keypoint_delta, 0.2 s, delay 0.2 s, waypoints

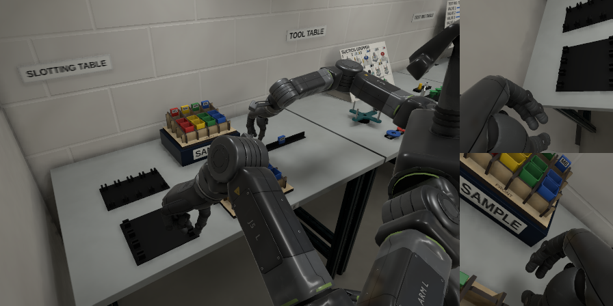R 92 508 933, -1 100 1, -54 -1 84, 22, tips 14 29 124, 24 65 126, 7 66 126, -10 41 66, -21 39 59. L -82 432 414, 0 100 0, 93 0 -36, 10, tips 15 -34 125, 24 -59 125, 6 -59 126, -10 -40 66, -21 -39 60. Base. Camera 634, -1 53 85, 100 1 0

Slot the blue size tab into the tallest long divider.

R570520579502500498498500506t500500500i500500500m500500500r500500500l500500499 L500500499504500499496500502t500500500i500500500m501500500r500500500l500500500 B500500500
